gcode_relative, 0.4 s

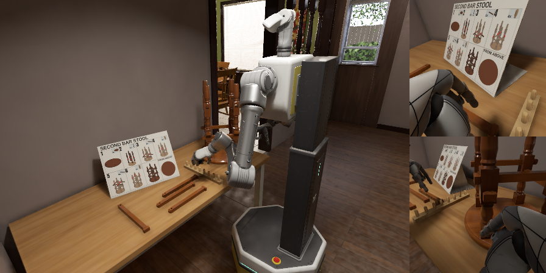R 253 -199 740, -20 54 -82, 94 35 0, 73, tips 9 -10 133, 16 110 135, 6 47 80, -11 43 72. L 419 213 722, 32 -28 -90, -66 -75 0, 48, tips 11 -6 134, 17 -93 135, 7 -47 80, -11 -43 72. Base. Camera -406 1141 1411, 60 -70 -39, -77 -63 -4

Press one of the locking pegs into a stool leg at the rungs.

T1 G91 G1 X0.0 Y0.0 Z0.0 A0.0 B0.0 C0.0 S72.7
T2 G91 G1 X34.4 Y-31.8 Z-27.8 A-4.1 B-4.2 C1.7 S24.4
T2 M100 (thumb) 2.1 -12.5 -0.1
T2 M100 (index) 0.0 13.8 0.0
